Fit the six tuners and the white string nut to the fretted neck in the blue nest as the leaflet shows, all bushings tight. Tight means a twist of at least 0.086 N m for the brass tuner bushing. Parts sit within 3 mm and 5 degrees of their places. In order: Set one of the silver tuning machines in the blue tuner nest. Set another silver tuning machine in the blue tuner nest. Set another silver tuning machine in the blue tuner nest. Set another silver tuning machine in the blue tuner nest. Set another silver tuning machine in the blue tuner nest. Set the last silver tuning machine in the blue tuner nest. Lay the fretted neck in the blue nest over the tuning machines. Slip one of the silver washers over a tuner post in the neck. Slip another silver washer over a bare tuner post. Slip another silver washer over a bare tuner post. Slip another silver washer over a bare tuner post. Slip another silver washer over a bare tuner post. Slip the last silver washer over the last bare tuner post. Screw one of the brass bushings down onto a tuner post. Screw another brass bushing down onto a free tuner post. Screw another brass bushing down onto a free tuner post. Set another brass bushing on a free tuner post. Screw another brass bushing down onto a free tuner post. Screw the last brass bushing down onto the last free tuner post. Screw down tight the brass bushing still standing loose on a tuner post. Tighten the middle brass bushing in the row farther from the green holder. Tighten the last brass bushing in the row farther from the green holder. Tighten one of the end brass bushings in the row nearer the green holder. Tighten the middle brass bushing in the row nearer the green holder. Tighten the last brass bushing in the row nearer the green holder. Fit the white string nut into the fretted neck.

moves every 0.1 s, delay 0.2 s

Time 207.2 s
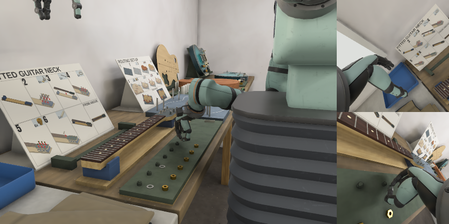C514 R511579473499600500456500590005t515525591i515549592m506537554e589547483 L443487408501600500594499467070t512502605i518420605m503419605e493457332

hold
hold
hold
R501497503
R501495505500499500500
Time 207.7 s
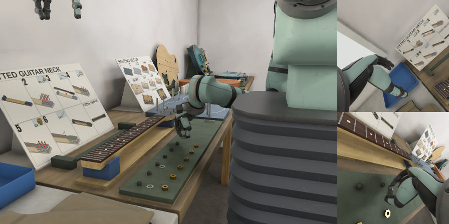C514 R511578473499600500456500590005t515525591i515549592m506537554e589547482 L443487408501600500594499467070t512502605i518420605m503419605e493457332

R501493507
R501490510500499500500
R501488513500498500500
R501486517
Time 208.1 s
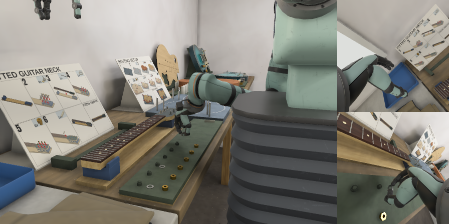C514 R511575476500600500455500589005t515525591i515549592m506537554e589548483 L443487408501600500594499467070t512502605i518420605m503419605e493457332

R501485521501498501500
R500486524501497501500
R500488528500496500500e500499523
R500490531500496500500e500498527
